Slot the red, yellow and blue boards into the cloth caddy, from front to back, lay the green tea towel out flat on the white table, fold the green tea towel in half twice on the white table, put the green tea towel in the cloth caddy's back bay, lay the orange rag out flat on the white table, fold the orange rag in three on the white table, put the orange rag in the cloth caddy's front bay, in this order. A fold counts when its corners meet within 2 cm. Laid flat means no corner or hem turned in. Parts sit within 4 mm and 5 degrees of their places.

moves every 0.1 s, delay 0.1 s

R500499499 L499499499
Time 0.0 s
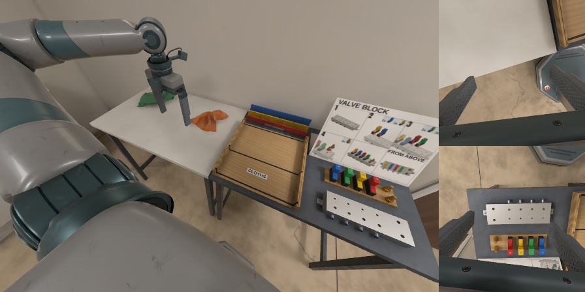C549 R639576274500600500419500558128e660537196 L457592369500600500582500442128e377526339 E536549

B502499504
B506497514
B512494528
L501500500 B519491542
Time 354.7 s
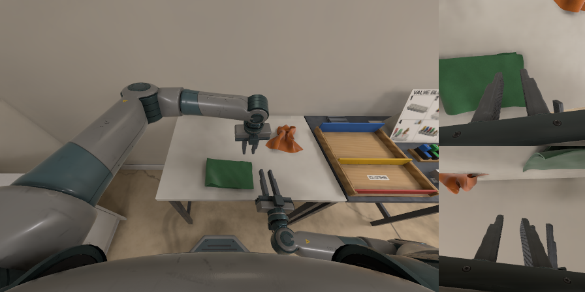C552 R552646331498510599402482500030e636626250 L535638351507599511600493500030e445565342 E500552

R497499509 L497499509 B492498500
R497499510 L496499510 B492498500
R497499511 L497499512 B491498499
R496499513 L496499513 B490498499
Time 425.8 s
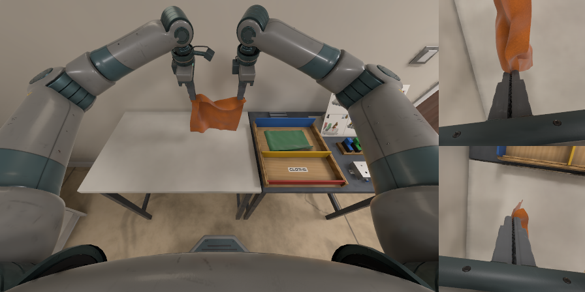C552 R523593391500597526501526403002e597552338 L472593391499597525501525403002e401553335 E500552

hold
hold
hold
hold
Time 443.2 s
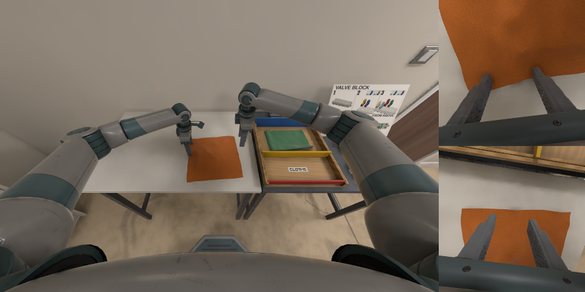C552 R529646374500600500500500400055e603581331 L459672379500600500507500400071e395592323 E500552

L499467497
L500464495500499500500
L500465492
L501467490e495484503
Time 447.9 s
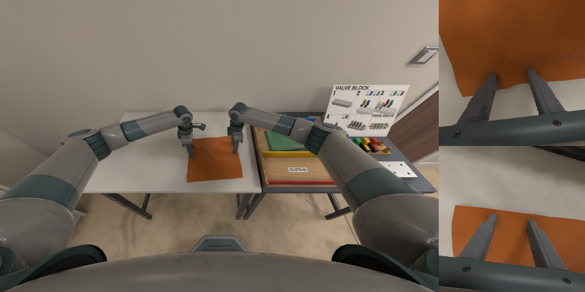C552 R522673381500600500511500401053e590593331 L461673375500600500511500401053e395593322 E500552

L500501499
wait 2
R500500499500500500497 L500501499500500500497
R500500499500500500496 L500501499500500500508
hold
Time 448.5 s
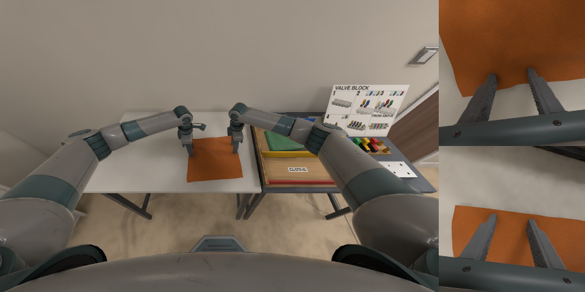C552 R522673381500600500511500401050e590593331 L461673375500600500511500401053e395593322 E500552

R500500499500500501497
hold
R500500499500500500497
L500501499500500500497
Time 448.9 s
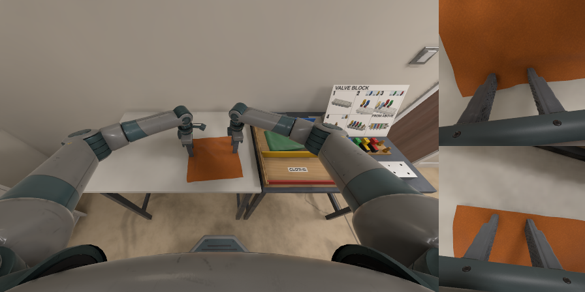C552 R522673381500600500511500401046e590593331 L461673375500600500511500401052e395593322 E500552

R500500499500500500497
L500501499500500500497
R501500499500500500497
L500501499500500500497
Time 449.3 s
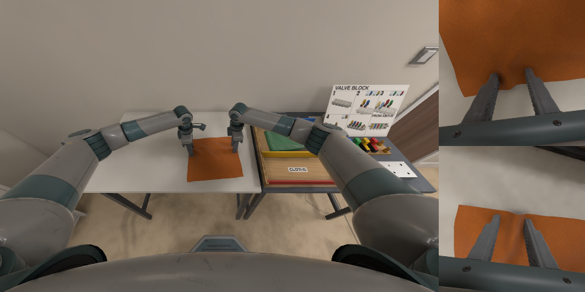C552 R522673381500600500511500401041e590593331 L461673375500600500511500401046e395593322 E500552

R501500499500500500497
L500501499500500500497
R500500499500500500497
L500501499500500500497
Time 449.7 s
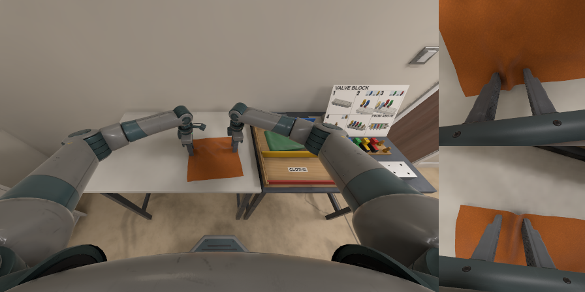C552 R522673381500600500511500401035e590593331 L461673375500600500510500401040e395593322 E500552

R500500499500500500497
L500501499500500500497
R500500499500500500497
L500501499500500500497
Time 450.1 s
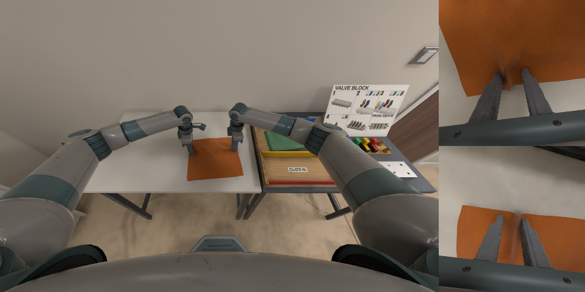C552 R522673381500600500511500401029e590593331 L461673375500600500510500401034e395593322 E500552

R501500499500500500497
L500501499500500500497
R501500499500500500497
L500501499500500500497
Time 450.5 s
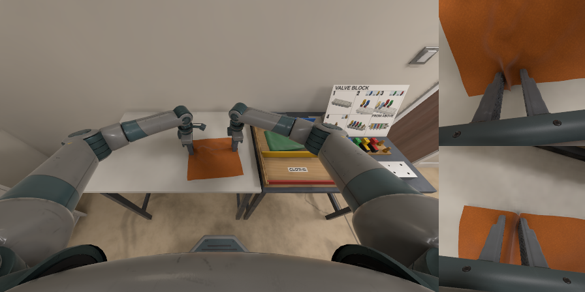C552 R522673381500600500511500401023e590593331 L461673375500600500510500401029e395593322 E500552

R500500499499500500497
L500501499500500500497
R500500499500500500497
L500501499500499500497
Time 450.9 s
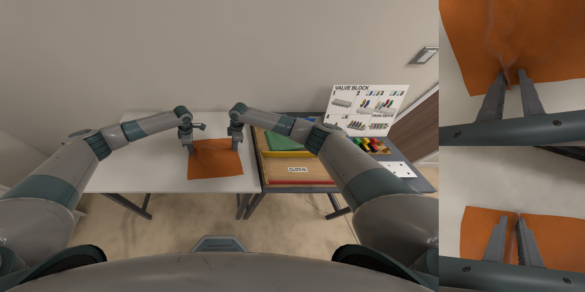C552 R522673381500600500511500401017e590593331 L461673375500600500510500401023e395593322 E500552

R500500499500500500497
L500501498500500500497
R500500499500500500497
L500501499500500500497
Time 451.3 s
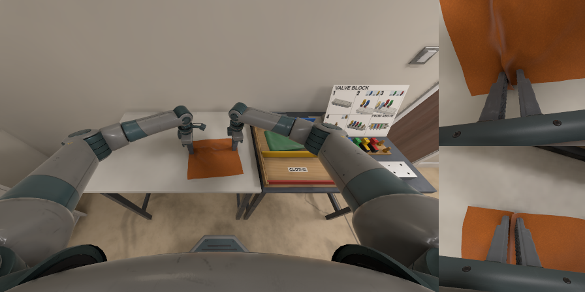C552 R522673381500600500511500401011e590593331 L461673375500600500511500401017e395593322 E500552

R501500499500500500497
L500501499500500500497
hold
L500501498500500500497
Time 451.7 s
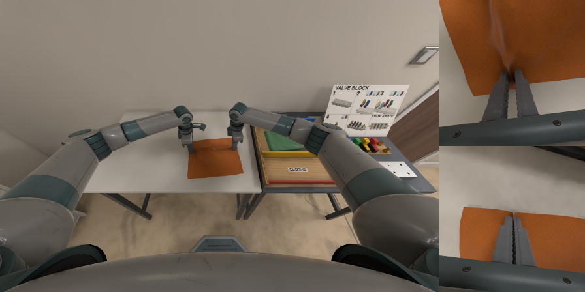C552 R522673381500600500511500401002e590593331 L461673376500600500511500401012e395593322 E500552

hold
L500501498500500501497
hold
hold
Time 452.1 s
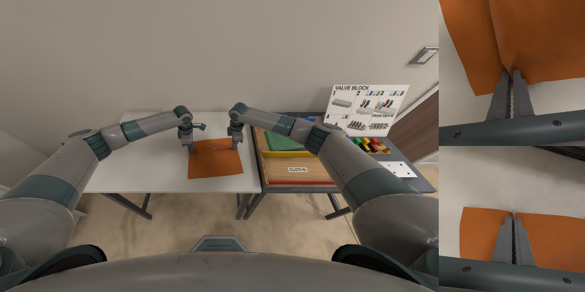C552 R522673381500600500511500401002e590593331 L461673375500600500510500401005e395593322 E500552

L499502499
hold
L499502499500500500508
hold
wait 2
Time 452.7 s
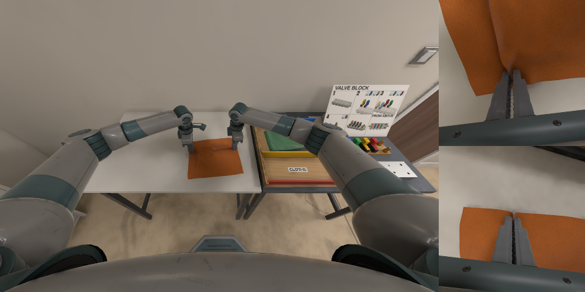C552 R522673381500600500511500401002e590593331 L461673376500600500510500401005e395593322 E500552

hold
L499502499500499501490
hold
hold
L500503498500500500500
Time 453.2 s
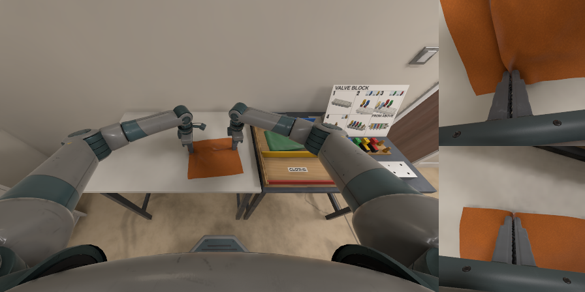C552 R522673381500600500511500401002e590593331 L461673376500600500511500401003e395593322 E500552

R500500499
hold
hold
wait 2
R500500499500500500518
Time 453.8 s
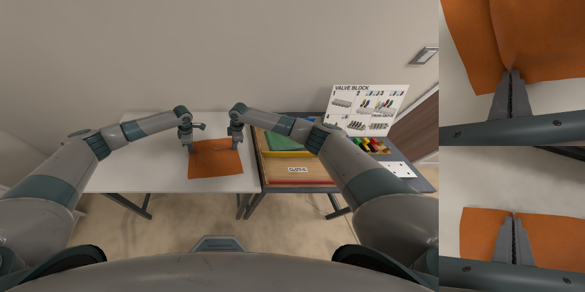C552 R522673381500600500511500401002e590593331 L461673376501600500511500401003e395593322 E500552

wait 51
R500499499
R501498499
R501496499
R501495499
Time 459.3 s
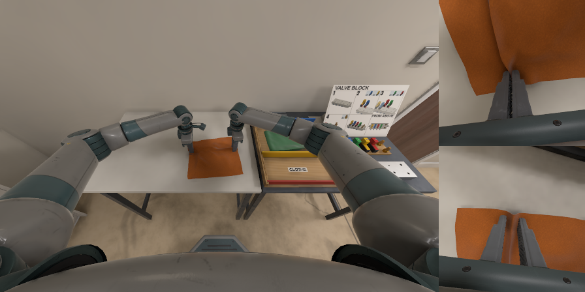C552 R522673381500600500511500401020e590593331 L461673376501600500511500401003e395593322 E500552

hold
hold
hold
hold
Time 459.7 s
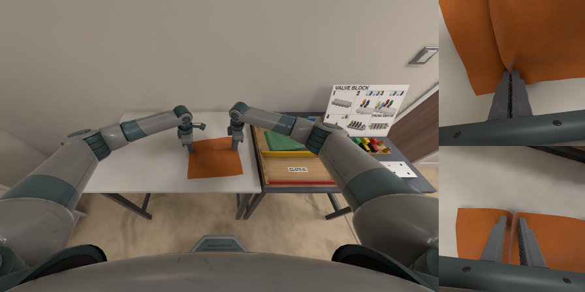C552 R523672381500600500511500401020e591593331 L461673376501600500511500401003e395593322 E500552

R500499502500500500516
R500499504
R499499505
R499499505
R499499504
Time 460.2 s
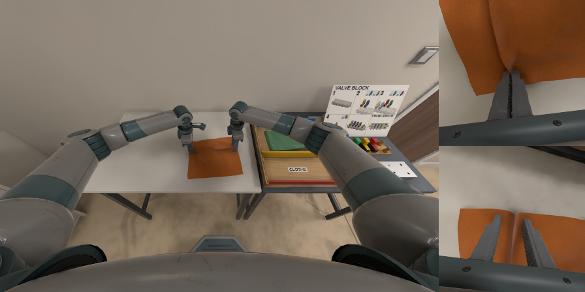C552 R523672382500600500511500401036e590593331 L461673375501600500511500401003e395593322 E500552

hold
hold
hold
R500501500500500500503
R500503501
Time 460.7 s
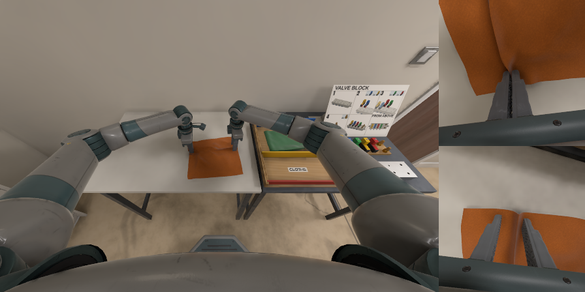C552 R522672383500600500511500401036e589593332 L461673375501600500511500401003e395593322 E500552

R500504502
R500504503
R500503502
hold
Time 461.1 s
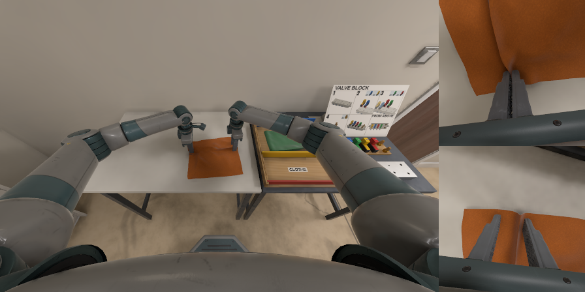C552 R522673384500600499511499401039e588593332 L461673375501600500511500401003e395593322 E500552

hold
hold
R500501499500500500497
hold
R500501499500500500497
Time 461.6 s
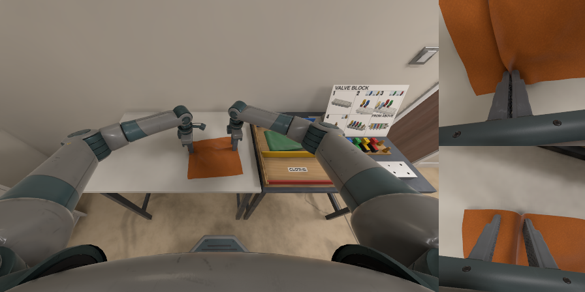C552 R522673385500600500511500401036e588593332 L461673376501600500511500401003e395593322 E500552

hold
R500501498500500500497
hold
R501501498500500500497
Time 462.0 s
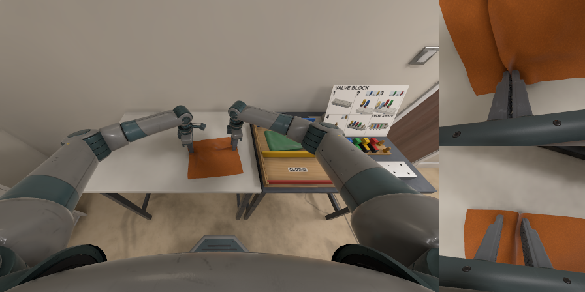C552 R522673385500600500511500401030e588593332 L461673376501600500511500401003e395593322 E500552

hold
R501501499500500500497
hold
R501501499499500500497
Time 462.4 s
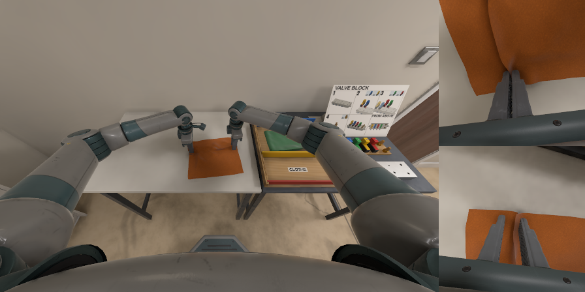C552 R522673385500600500511500401024e588593332 L461673376501600500511500401003e395593322 E500552

hold
R500501499500500500497
hold
R501501498500500500497
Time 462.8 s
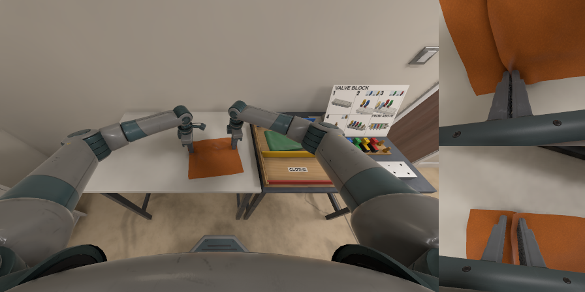C552 R522673385500600500511500401019e588593332 L461673376501600500511500401003e395593322 E500552

hold
R501501499500500500497
hold
R501501499500500500497
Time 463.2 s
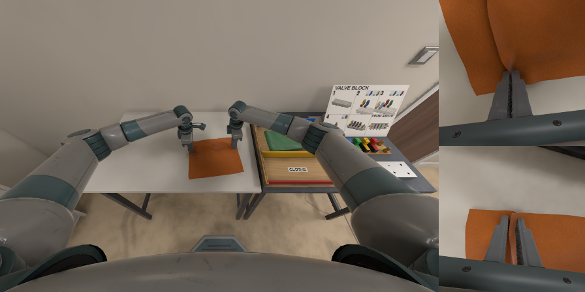C552 R522673385500600500511500401014e588593332 L461673376501600500511500401003e395593322 E500552

hold
R501501499500500500497
hold
R500501499500500500497
